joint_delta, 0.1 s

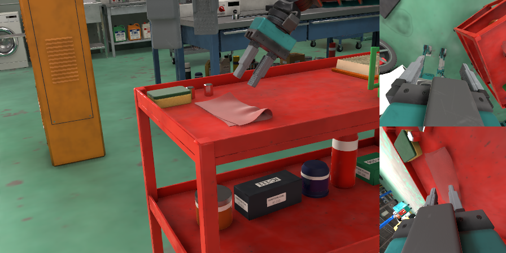R joints 42 84 -43 76 116 -66 36, 470 -518 890, 46 38 -80, -65 -47 -60, 30. L joints 114 0 -88 77 113 -97 79, 403 -74 1047, 0 0 -100, 0 -100 0, 94. Torso joints 123. Camera 215 338 1094, 40 -85 -33, -91 -40 -7

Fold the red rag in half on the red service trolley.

R517498499526443497628540
